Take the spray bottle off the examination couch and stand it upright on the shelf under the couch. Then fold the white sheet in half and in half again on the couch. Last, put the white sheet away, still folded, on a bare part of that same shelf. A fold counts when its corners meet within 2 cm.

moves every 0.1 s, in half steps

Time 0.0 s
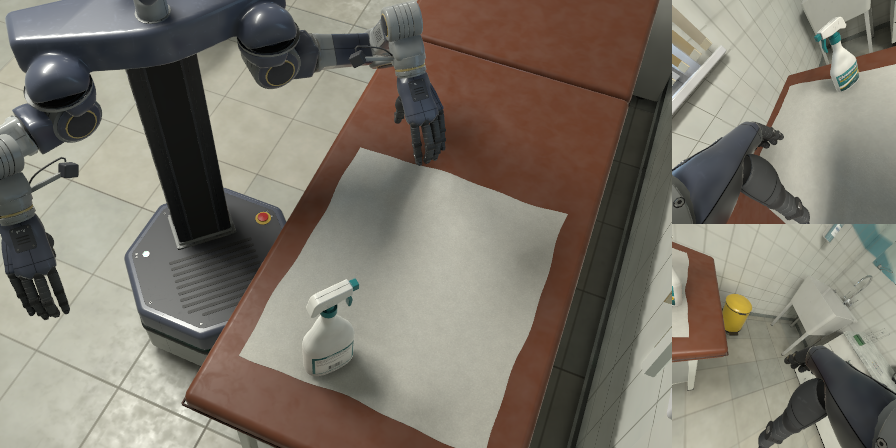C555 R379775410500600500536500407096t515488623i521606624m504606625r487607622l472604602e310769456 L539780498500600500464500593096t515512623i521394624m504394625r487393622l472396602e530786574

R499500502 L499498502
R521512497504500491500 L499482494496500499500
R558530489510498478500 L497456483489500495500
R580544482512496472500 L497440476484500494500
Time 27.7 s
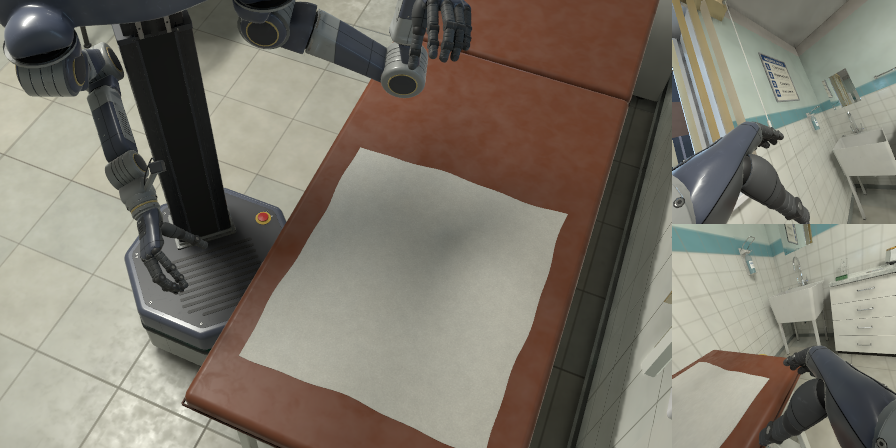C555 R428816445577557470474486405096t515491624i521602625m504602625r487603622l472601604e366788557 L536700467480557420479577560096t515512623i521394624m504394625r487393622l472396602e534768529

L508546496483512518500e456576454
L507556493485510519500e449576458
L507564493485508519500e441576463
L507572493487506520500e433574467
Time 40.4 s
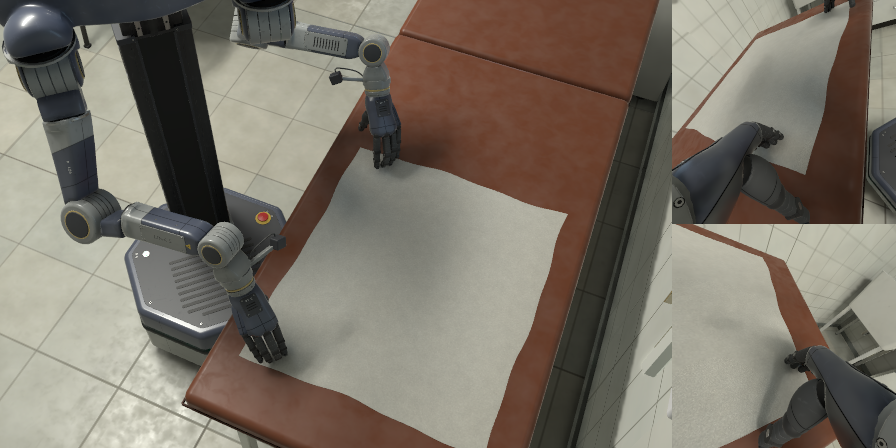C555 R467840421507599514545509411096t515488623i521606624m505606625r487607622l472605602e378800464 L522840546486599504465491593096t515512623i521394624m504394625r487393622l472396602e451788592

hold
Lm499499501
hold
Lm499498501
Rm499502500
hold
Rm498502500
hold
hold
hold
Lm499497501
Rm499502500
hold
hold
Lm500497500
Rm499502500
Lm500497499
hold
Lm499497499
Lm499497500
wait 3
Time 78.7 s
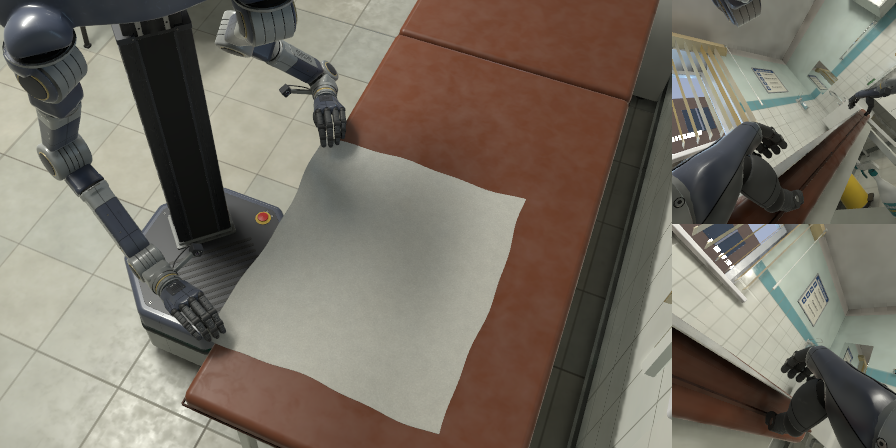C555 R438845422558547434531412465059t515511624i521585626m504584625r488584621l473586609e351810512 L495844550509550414494587550062t515493625i521415626m504416625r488415622l473416609e443790588

Rt500504500i500496500m500495500r500495500l499496500 Lt500497500i500504500m500505500r500505500l500504500
Rt500504500i500496500m500495500r500495500l499496500 Lt500497500i500504500m500505500r500505500l500504500
Rt500504500i500495500m500495500r500495500l500496500 Lt500496500i500505500m500505500r500505500l500504500
Rt500504500i500495500m500495500r500495500l500496500 Lt500496500i500505500m500505500r500505500l500504500
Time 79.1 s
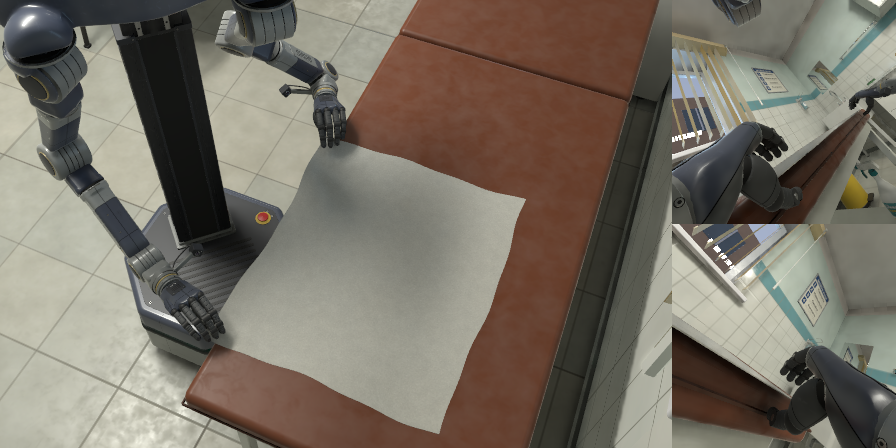C555 R438845422558547434531412465048t515516624i521580626m504577625r488578622l472580609e351810512 L495844550509550414494587550053t515489625i521420626m504423625r488422622l473421609e443790588

Rt500504500i500495500m500495500r500495500l500496500 Lt500496500i500505500m500505500r500505500l500504500
Ri500495500m500495500r500495500l500496500 Lt500495500i500506500m500505500r500505500l500504500
Rt500503500i500495500m500495500r500495500l500496500 Lt500495500i500506500m500505500r500505500l500504500
Rt500503500i500494500m500495500r500495500l500496500 Lt500495500i500506500m500505500r500505500l500504500
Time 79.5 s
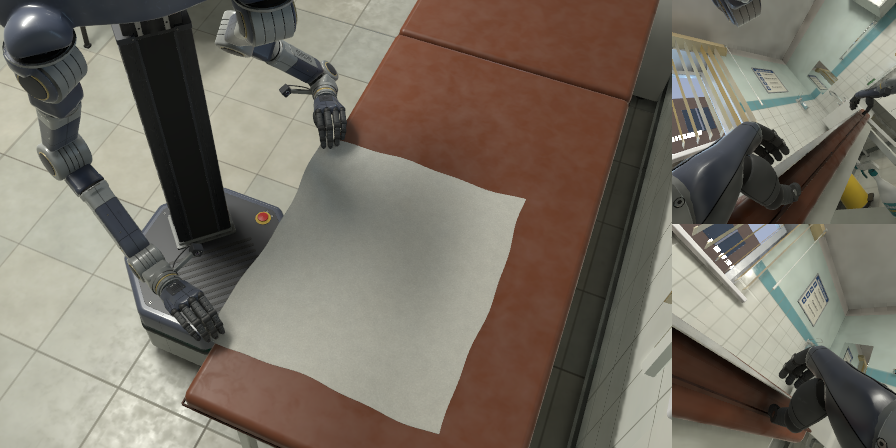C555 R438845422558547434531412465036t515520624i521573626m504570625r488571622l473574609e351810512 L495844550509550414494587550039t515483625i521428626m504430625r488429622l473427609e443790588

Rt500504500i500494500m500495500r500495500l500496500 Lt500495500i500506500m500505500r500505500l500504500
Ri501494500m500495500r500495500l500495500 Lt500495500i500506500m500505500r500505500l500504500
Rt499504500i501494500m500495500r500495500l500496500 Lt500494500i500506500m500505500r500505500l500505500
Rt499504500i500494500m500495500r500495500l500495500 Lt500494500i500506500m500505500r500505500l500505500
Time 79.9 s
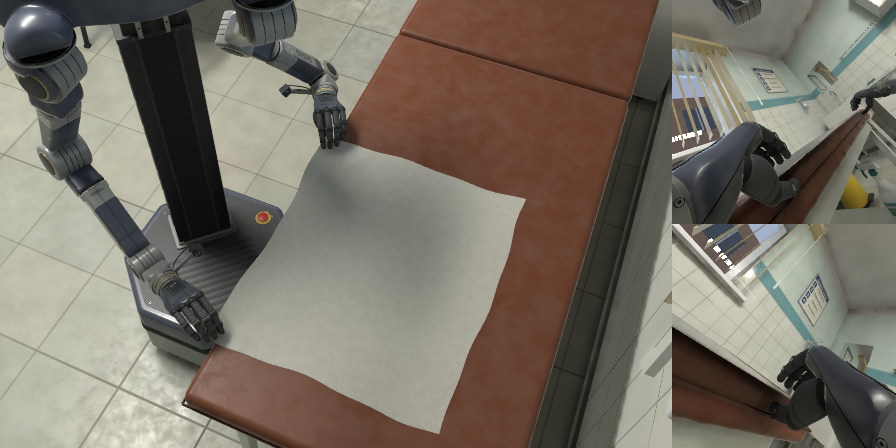C555 R438845422558547434531412465026t515524624i521566626m504564625r488565622l473570609e351810512 L495844550509550414494587550027t515477625i521435626m504435626r488435622l473431609e443790588

Rt500504500i500494500m500495500r500495500l500495500 Lt500494500i500506500m500505500r500505500l500505500
Rt500504500i500494500m500495500r500495500l500495500 Lt500494500i500506500m500505500r500505500l500505500
Rt500504500i500494500m500495500r500495500l500494500 Lt500494500i500506500m500506500r500505500l500506500
Rt500504500i500494500m500495500r500495500l500494500 Lt500494500i500507500m500506500r500505500l500506500
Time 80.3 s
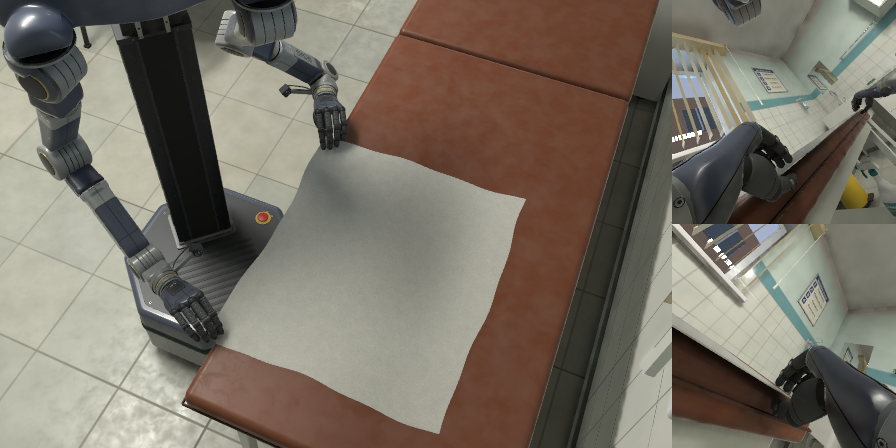C555 R438845422558547434531412465015t515529624i521558626m504558626r488559622l473563609e351810512 L495844550509550414494587550013t515470625i521442626m504442626r488441622l473438609e443790588

Rt500505500i500494500m500494500r500495500l500494500 Lt500494500i500507500m500506500r500505500l500506500
Rt500505500i500493499m500494499r500495500l500494500 Lt499494500i500507499m500506500r500505500l500506500
Rt500505500i500493499m500494499r500495500l500494500 Lt499494500i500508498m500507499r500505500l500506500
Rt500505500i500493498m500493499r500495500l500494500 Lt500493500i500505499m500508499r500505500l500506500
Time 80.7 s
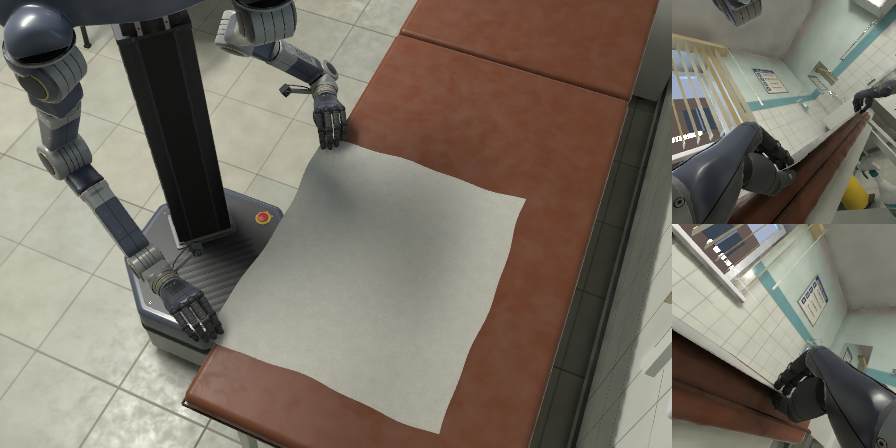C555 R438844422558547433531412465005t515534624i522554626m504553626r488553622l473555610e351809512 L495844550509550414495587549004t515465625i521447627m504446627r488447622l472446610e443790588

Rt500506500i499493498r500495500l500494500 Lt500491499m500503498r500505500l500505500
Rt500507500i499497499m500494499r500496500 Lt500491498i499506498m500505497r500505499
Rt500508499m500498498 Lt502478492i499513495m501509495
Rt501513496i499492497m500493497 Lt503466485i498520492m501512494r501506497
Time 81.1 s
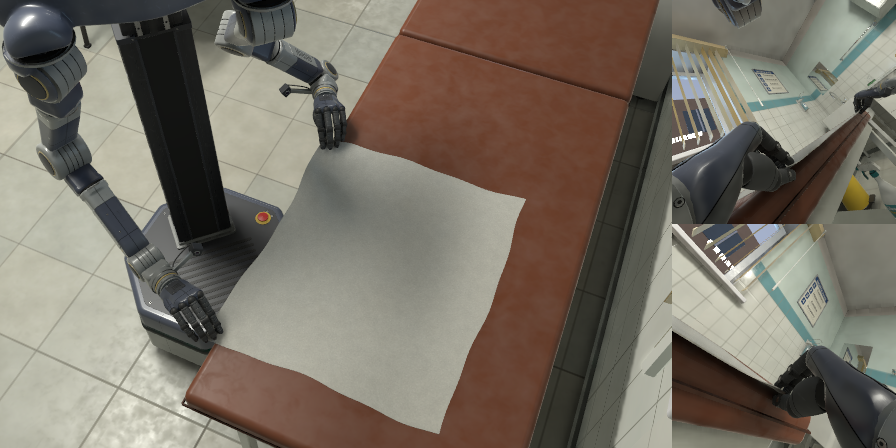C555 R438844422558547433531412465003t514535626i521553626m504553627r487549623l473549610e351809512 L495844550509549413495587549001t515464626i522449626m504447627r487449623l472451610e443790588

Rt503526490i498484494m501489495 L501506498t504460480i497523489m501514493r502507497
Rt505537482i498478490m502485493 Li497522490
Rt505538481i499478489 Lt504462481
hold
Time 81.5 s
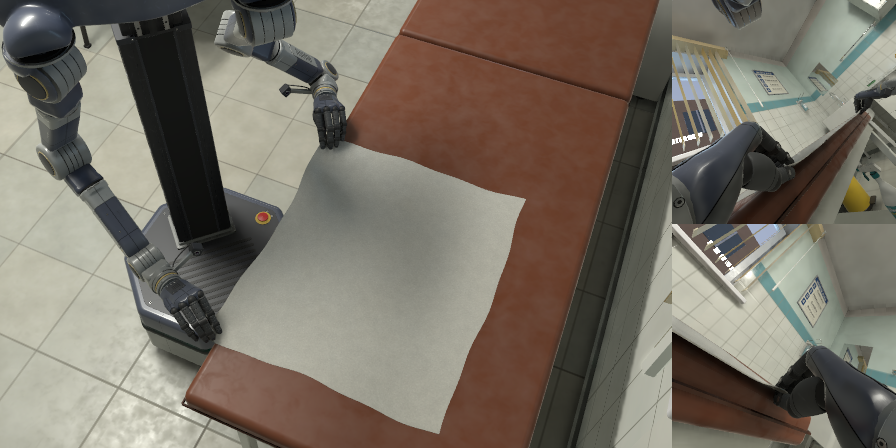C555 R438844422558546433531411466000t514537625i520550626m501551627r487550623l473549610e351809512 L494843550509549413496587549000t516461625i521448626m503448626r487448623l472451610e443790588

Ri499479490r502493496
hold
hold
Rr501494497
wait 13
R501482498499500497500 L502484501
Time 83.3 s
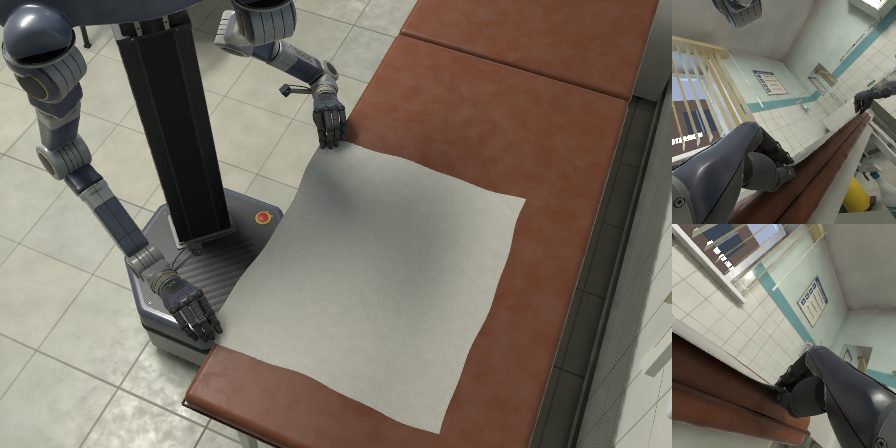C555 R438844422558546433531411466000t514537625i521551626m501551627r487549622l473549610e351809512 L494843550509549413496587549000t516461625i521448626m503449626r487448623l472451610e443790588

R501456498498500496500 L504458501
R512436501496498495500t505536482 L513436499500496500500
R526426498496496495500t504532485i498479491m503491495r501497499 L526424498496492499500t503467483i498520490m502509495e472476505
R549418495496494495500t503524490i499484493m502494496r501498499 L552418499491486499500t504465482i498521490e485484504
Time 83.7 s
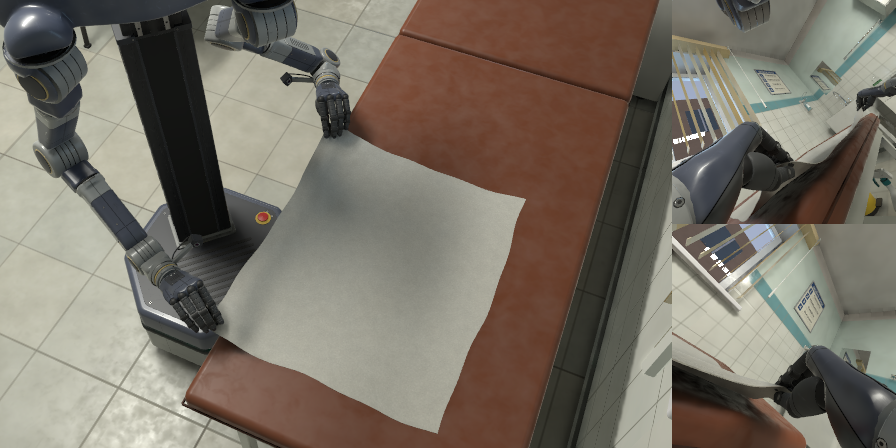C555 R441831422561543433529410468000t515538625i521552626m503547626r488547621l473549610e349809513 L498831549511549414494587549000t516461625i521448626m503451625r488452622l472451610e436785589

R575410493497490498500t502518493i499487495m501495497r500499500 L574414497488480497500t504464481i498523489m502510494e494496498
R585408492497488498500 L583412495485478497500
R580408492498488496500t503521493 L581410494485478497500m502510495e498524474
R571402495498488496500t503524491i499486494m501493496r501498499 L571402495486478495500e496532463
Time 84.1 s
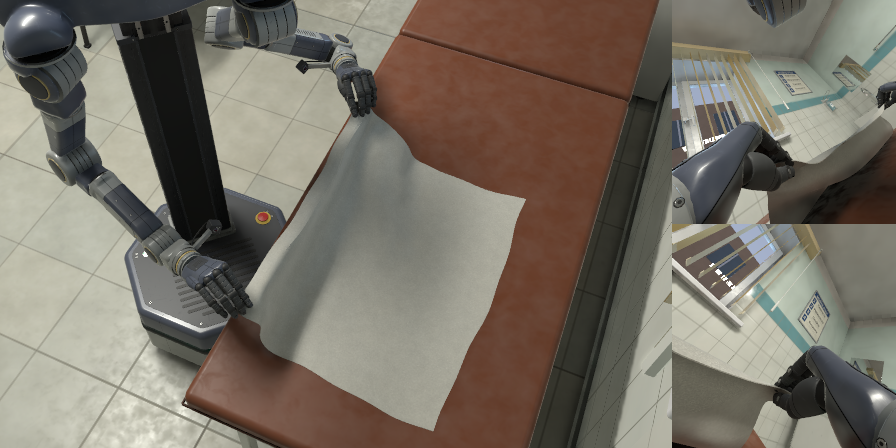C555 R459811420567540438529408473000t515537625i522550626m504548626r487547622l473549610e358811508 L515811548525541412489591539000t516460625i520448626m505451625r488454621l472451610e436787587

R562394498496490495500t503528489i498484494m501492496r501497498 L562394498487480494500e497536457
R554390498494490494500t503531486i496482492m501491495 L555390501486482493500e508542452
R549392499494490491500t504533485i497480491m502490495 L549392502486482493500e517546449
R537410499496492492500t504530486i500482492m502491495 L538410501489484495500e516532465
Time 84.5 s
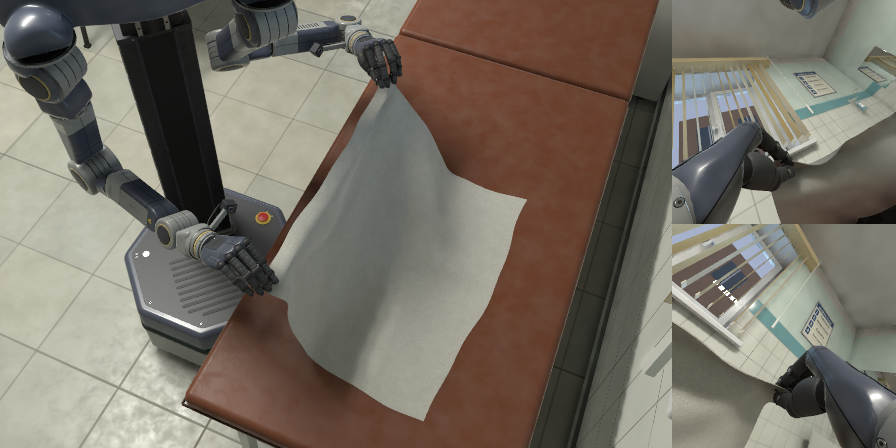C555 R472787420574534442527406478000t515538625i522551626m504548626r488546621l473549610e370812503 L529787548538531413488595528000t517460625i521449626m508451626r489455621l472451610e438795578

R527430499496494495500t503528488i497483493m501492496 L528432502491488496500e516520480
R524438500498496496500t502524491i498486494m498493496r500501500 L523440501491490496500e522522478
R523438501498496496500t501519493i498488495m499494496r500501501 L523442501493490496500t503465482i498522490e521518483
R517442500496496495500r500501501 L521446502493492496500t501472488i499517493m496508496e514506497
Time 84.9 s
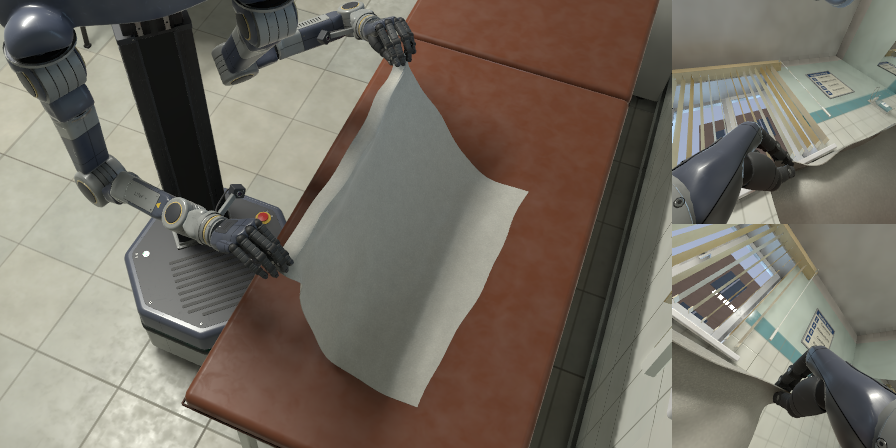C555 R479772420577531444525405481000t515538625i520552626m505549626r488545620l473549610e375811494 L535772548546525415489597522000t517461625i521449626m508451626r489455621l472451610e442799575

R513448502498496496500 L515448503492494497500t500480492i499513495m496506497r499499500
R512450503498496496500 L512450503494492498500t500481493i499512495
R511452502497496498500m500493497e501488448 L512450503495492497500e517512492
R504432508498496496500 L503434509493492496500m501506497e520512492
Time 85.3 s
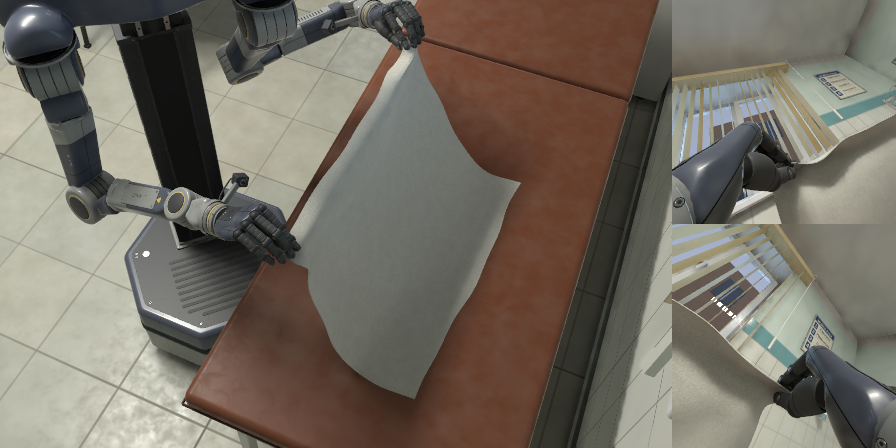C555 R482761420579528445523404484000t515538625i521552626m504550626r488546621l473549610e374809481 L539761548550521416490598518000t516463626i520450625m504450626r488454621l472451610e445800575

R488402514496496495500 L487406515490494493500e514504500
R472384520494496494500 L472386520490494493500e512498508
R465382523494496494500 L465380523490494493500t501477491i500511495e518498512
R465382523497496493500 L464380524488494492500t501473489i500513494m501507496r500501500e514490526
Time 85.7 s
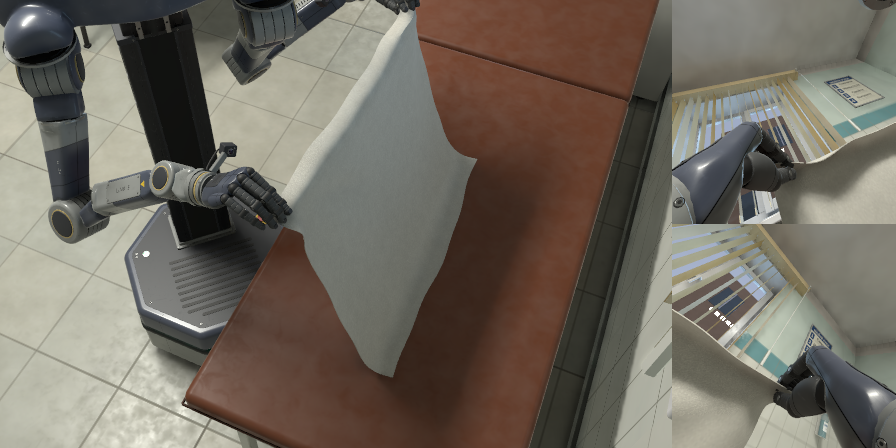C555 R478737423582523447519403488000t515538625i521552626m504550627r488546621l473549610e370800462 L535738552555513417493599511000t517463626i520451625m504451626r488454621l472451610e449799577

R467380524497496493500 L467382524488494492500t501470487i499515494
R458394527494498494500 L456396526490494493500t502467485i500516493m500508496
R437418532496498495500 L439420534492494494500t503464483i500518492m500508496r501502499
R420450536 L421450538493496496500t503462481i498520490m501509495
